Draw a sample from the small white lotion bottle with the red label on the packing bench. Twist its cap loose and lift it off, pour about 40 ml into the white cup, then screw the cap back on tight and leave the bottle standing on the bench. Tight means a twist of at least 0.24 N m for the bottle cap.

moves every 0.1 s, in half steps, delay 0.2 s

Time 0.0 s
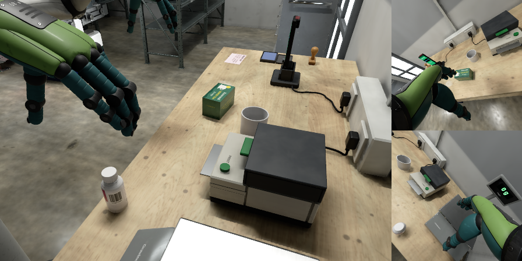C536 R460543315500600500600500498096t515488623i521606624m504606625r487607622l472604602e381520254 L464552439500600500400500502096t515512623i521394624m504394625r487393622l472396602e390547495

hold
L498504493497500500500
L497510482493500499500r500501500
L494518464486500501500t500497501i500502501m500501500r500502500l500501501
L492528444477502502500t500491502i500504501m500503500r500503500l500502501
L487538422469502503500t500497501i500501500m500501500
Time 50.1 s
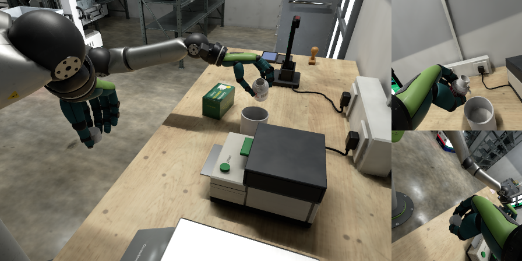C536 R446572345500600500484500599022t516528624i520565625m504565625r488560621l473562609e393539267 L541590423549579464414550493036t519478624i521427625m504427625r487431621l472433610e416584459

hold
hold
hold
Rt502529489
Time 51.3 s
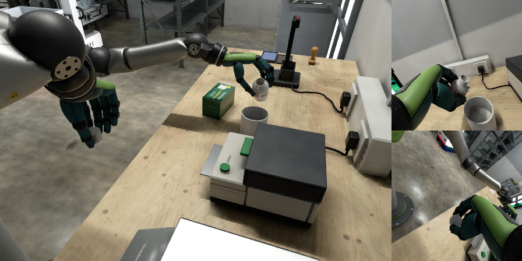C536 R446572345500600500484500599022t515528624i520565625m504565625r488560621l473562609e393539267 L541590423549579464414550493036t519478624i521427625m504427625r487431621l472433610e416584459

L502490504480500509500
L502486507468500513500
L502484507460498516500
L501484508456498518500
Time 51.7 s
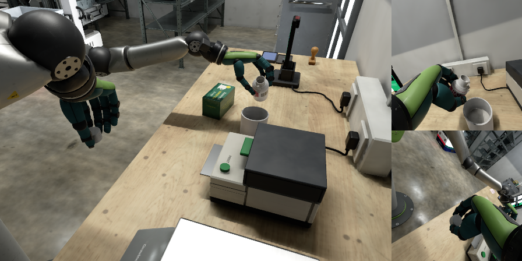C536 R446572345500600500484500599022t515528624i520565625m504565625r488560621l473562609e393539267 L541588423545577454411544487036t519478624i521427625m504427625r487431621l472433610e417583458

L495488503456500518500
L485490496462502515500
L467494480471504513500
L447496466480504509500
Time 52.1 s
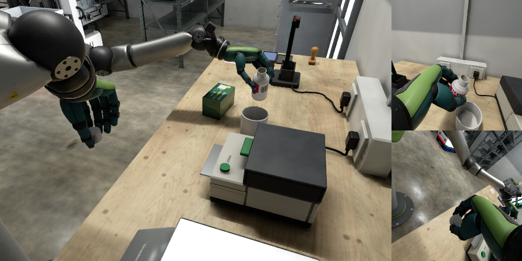C536 R446572345500600500484500599022t515528624i520565625m504565625r488560621l473562609e393539267 L540585423535564431407526475036t519478624i521427625m504427625r487431621l472433610e418583457

L432498454488506505500i499528491m501517495l500501500e455526532
L421498445492508504500
L418500439495508503500
L416500435495510503500
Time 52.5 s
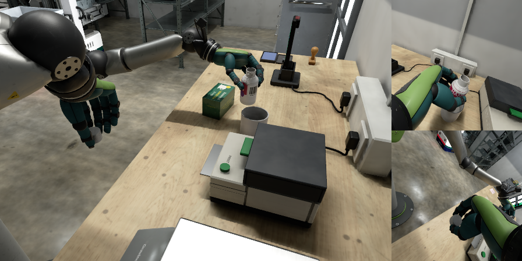C536 R446572345500600500484500599022t515528624i520565625m504565625r488560621l473562609e393539267 L527584415529555422404517476036t519478624i520427625m504427626r487431621l472434610e409589463

L416498438495510503500
L417500441496508502500
L415502439494508501500
L415508437495510503500
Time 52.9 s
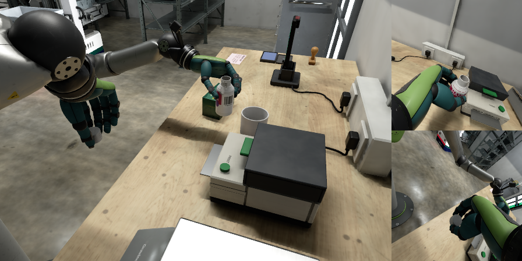C536 R446572345500600500484500599022t515528624i520565625m504565625r488560621l473562609e393539267 L509583401523553418403514481036t519478624i519427625m503427626r487431621l472434610e399594467

L416514438496508502500
L414520438496506502500
L415526439497506503500
Rt505529489 L421530442499506502500
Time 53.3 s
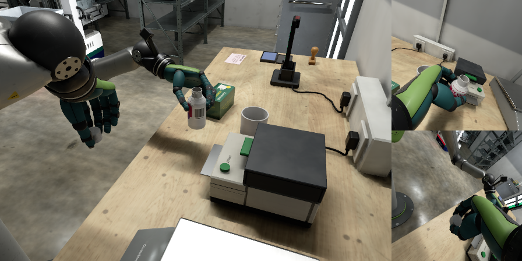C536 R446572345500600500484500599022t515528624i520565625m504565625r488560621l473562609e393539267 L490586387519550416402512486036t519478624i519427625m503427626r487431621l472434610e389601466

L420530443497506500500
L421530445497506500500
L432534451
L445540459499504502500
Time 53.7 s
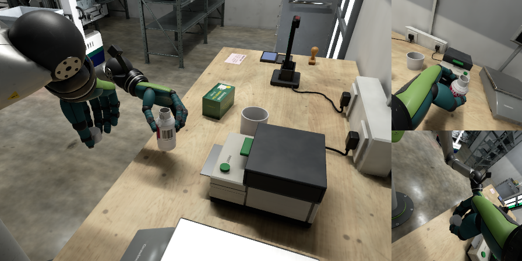C536 R446572345500600500484500599022t516528624i520565625m504565625r488560621l473562609e393539267 L472592374515549414401511489036t519478624i519428625m503427626r487431621l472434610e378610461

L458544470
L471546481
L480544486
L488536493
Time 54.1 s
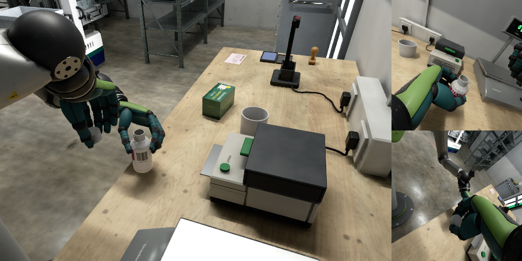C536 R446572345500600500484500599022t516528624i520565625m504565625r488560621l473562609e393539267 L460601366513548413401510491036t519478624i519428625m503427626r487431621l472434610e369615457

L495526496
L498518499
L500510500
L500506500
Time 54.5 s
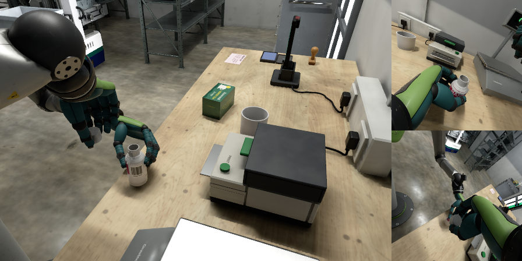C536 R446572345500600500484500599022t516528624i520565625m504565625r488560621l473562609e393539267 L458608365513548413401510491036t519478624i519428625m503427626r487431621l472434610e365616456

hold
Rt503529489m500494498
hold
hold
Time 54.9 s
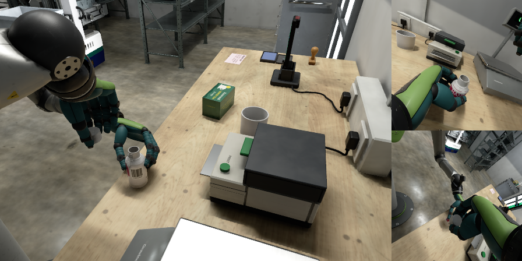C536 R446572345500600500484500599022t516528624i520565625m504565625r488560621l473562609e393539267 L458609365513548413401511491036t519478624i519427625m503427626r487431621l472434610e365616456

hold
hold
Lt501454480i501527492m501516495
Lt500477494i501513497m500508498r500502500
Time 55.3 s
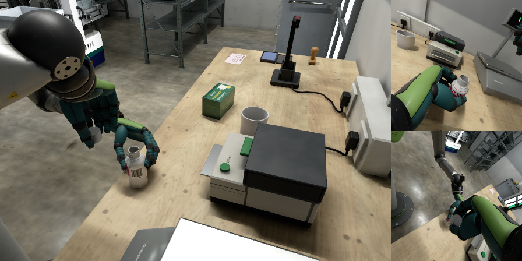C536 R446572345500600500484500599022t515528624i520565625m503565625r488560621l473562609e393539267 L458609365513548413401511491036t519478624i519427625m503427626r487431621l472434610e365616456

Lt499500500i499500500m500501500r500501500
Lt500501500i499499500m500499500r500499500l500499500
Lt500501500i499498500m500498500r500498500l500498500
Li499498500m500498500r500497500l500497500
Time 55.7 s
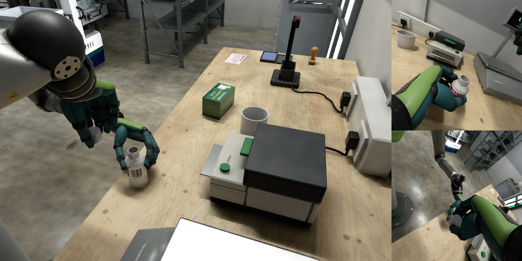C536 R446572345500600500484500599022t515528624i520565625m503565625r488560621l473562609e393539267 L458609365513548413401511491039t520481625i520426626m503427626r487431621l472434610e365616456

Lt499501500i499497500m500497500r500497500l500496500
Lt497509499i500492500m500493500r500491500l500487500
Lt496507500i501493500r500493500l501487500
Lt497503500i501497500m500498500r500495500
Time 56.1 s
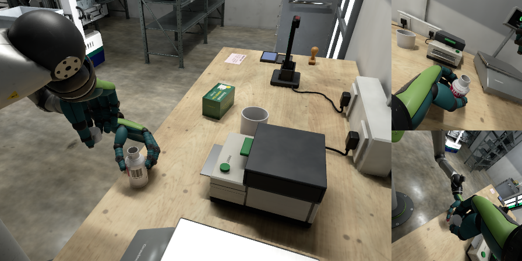C536 R446572345500600500484500599022t515528624i520565625m503565625r488560621l473562609e393539267 L458609365513548413401510491044t520482625i519423626m503423626r487427621l472430610e365616456

Lt498500500i501501500m501500499r500497500l500496499
Lt499504500i501496500m501495499r500492501l500493500
Lt499506500l500495500
Lm500495500
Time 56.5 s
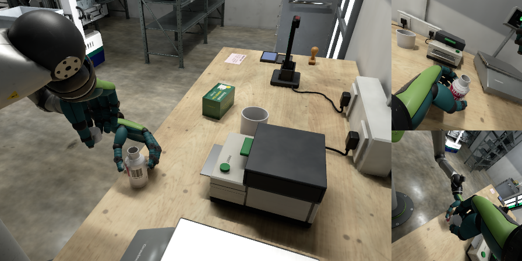C536 R446572345500600500484500599022t515528624i520565625m503565625r488560621l473562609e393539267 L458609365513548413401510491054t516488624i521418626m504419625r487420621l472417609e365616456

Ll500498500
hold
Li500499500r500499500
L499500504t500501500i500498500m500498500r500498500l500498500
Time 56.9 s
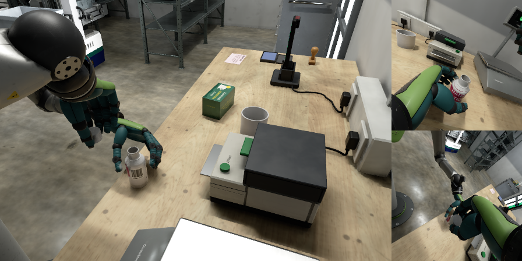C536 R446572345500600500484500599022t515528624i520565625m503565625r488560621l473562609e393539267 L458609365513548413401510491065t515493624i521414626m504413625r487414622l472411609e365616456

L498498512i500499500m500499500l500499500
L498492524t500506500i500494500m500494500r500494500l500496498
Rt502529489 L498486537t500502500i500499500m500499500r501499500l500498499
R501502498501502498500 L498478543500498500500t500505500i500495500m500495500r501495499l500495498
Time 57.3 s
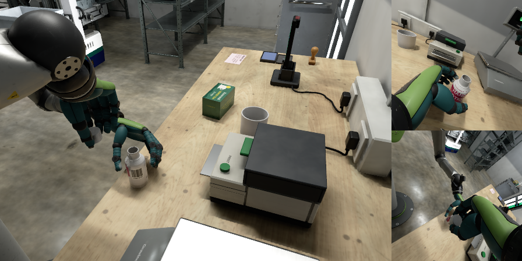C536 R446572345500600500484500599022t515528624i520565625m503565625r488560621l473562609e393539267 L458609367513548413401510491067t515494625i521412626m504412625r487412622l472410609e364614459

R504508495503506497500 L501468543500494500500t500504500m500499500r500498499l500498500
R507516488505512497500 L508452540500488500500t500507500i500493500m500493500r500493500l500495498
R513526485508518494500 L515436536499480502500i500495500m500498500r500496500l500498499
R518534481512522489500e474524463 L532436530499472502500t500505500i500495500m500494500r500494500l500495498
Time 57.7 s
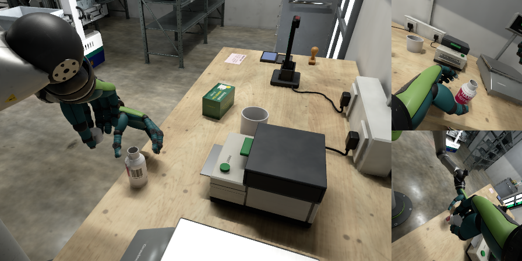C536 R447573344501600501487499599022t513528624i520565625m503566625r488560621l473562609e391541264 L458603376516548414401510488078t515500625i521406626m504408625r488407621l472405607e363611465

R522540477515526489500t505528489m501492497 L558446530497466500500t500504500i500496500m500497500r500497500
R525544474515530489500t506530488i500478492 L578460534497458500500t500505499i500495499m500492500r500494500l500493497e550532427
R522544474515530489500t505528489i500479492 L594472537497450503500t500502500i500498500m500497500r500498500l500497499
R517542480515524489500t505530488i499478491 L598480535497448503500t500504499i500496499m500494500r500495500l500495497
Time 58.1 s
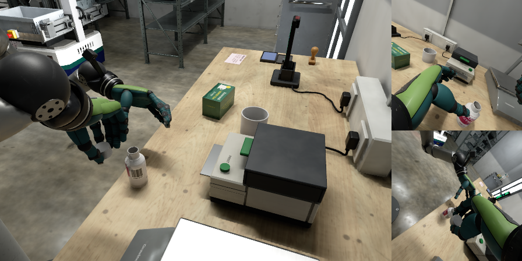C536 R452581340509599510505490599022t513528624i521565625m503566625r488560621l473562609e385548256 L468590384535547419407509465092t515507624i521399626m504401625r488400622l472402605e370617453

R514544486512522489500t505528489i497479492 L597482531497448500500t500499500i500501500m500499500r500499500l500499500
R512546492511520491500 L597488531497448500500t500503499i500498499m500496500r500496500l499497498e565506400
R509546495509516492500 L592498530497450503500
R508546499508514494500 L590508533497450503500l500498499e557488422
